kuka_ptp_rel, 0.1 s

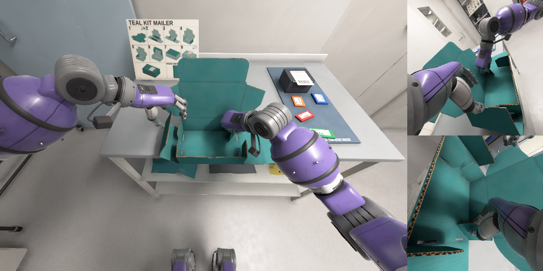R joints 43 30 -32 116 28 -72 -24, 499 -113 873, 36 -24 -90, 53 85 -2, 0, tips 15 39 124, 21 50 126, 3 51 124, -12 51 121. L joints 68 55 -45 124 75 -59 -9, 444 95 996, 14 -14 -98, -43 88 -19, 51, tips 15 -14 125, 23 -80 126, 7 -80 125, -10 -40 66. Torso joints 452. Base. Head 0 54. Camera 150 1 1327, 58 0 -81, 0 -100 0

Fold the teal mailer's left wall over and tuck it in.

R: SET_middle({middle_x 0.6, middle_y -1.6, middle_z -0.8})
L: PTP_REL {A1 -3.74, A2 3.07, A3 2.32, A4 -1.63, A5 7.41, A6 4.29, A7 -8.64}
L: GRIP(51.9)
